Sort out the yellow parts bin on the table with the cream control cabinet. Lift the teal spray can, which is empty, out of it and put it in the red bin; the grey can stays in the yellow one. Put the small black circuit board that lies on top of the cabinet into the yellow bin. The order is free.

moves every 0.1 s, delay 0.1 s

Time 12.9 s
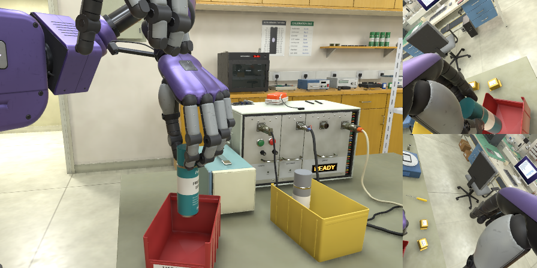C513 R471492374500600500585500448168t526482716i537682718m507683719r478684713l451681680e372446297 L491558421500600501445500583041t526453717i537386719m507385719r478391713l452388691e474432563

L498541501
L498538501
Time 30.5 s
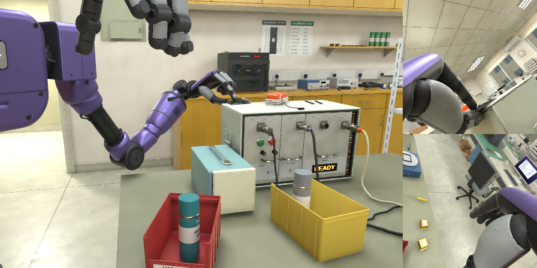C513 R471492374500600500585500448168t526482716i537682718m507683719r478684713l451681680e372446297 L533544595565550443462587533000t526434716i528402720m511424618r483429605l463429594e414603580

L498488506m500500495r499499495l500499496
L497479510i504523491m500499495r500498497l500499497
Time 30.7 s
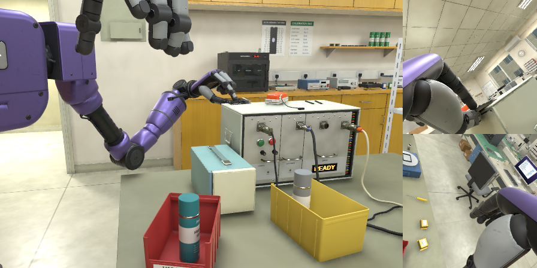C513 R471492374500600500585500448168t526482716i537682718m507683719r478684713l451681680e372446297 L533542596565550443462587533000t526434716i528404719m511423615r483429602l462429592e414602581

L497473511
L497471509503500502500t503481494i503519493m500498497r500497498l500499499
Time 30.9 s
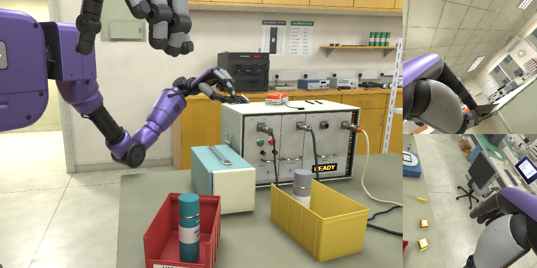C513 R471492375500600500585500448168t526482716i537682718m507683719r478684713l451681680e372446297 L532537598565551443462586533000t526434716i529407718m511423612r483428599l462428590e416599585

L498474504504499503500
L501478495504498503500
